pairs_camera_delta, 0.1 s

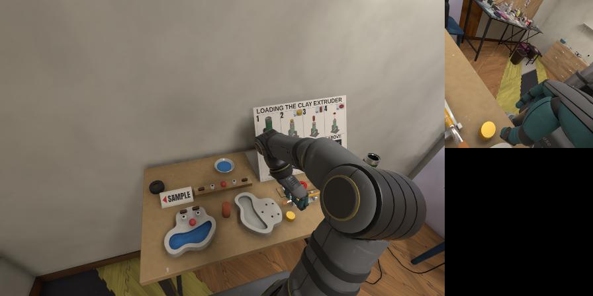R 225 167 622, 15 69 70, 54 54 -64, 25, tips 13 14 104, 12 65 106, 5 36 62. Base. Camera 637, 0 -76 -64

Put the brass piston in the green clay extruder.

position x=-3 y=+16 z=+14 rotation rx=+0.0 ry=+2.7 rz=+2.2 grip=+1 thumb thumb_x=+0 thumb_y=+0 thumb_z=+0 middle middle_x=+0 middle_y=-1 middle_z=+0 | base forward=+0 left=+0 turn_left=+0.0
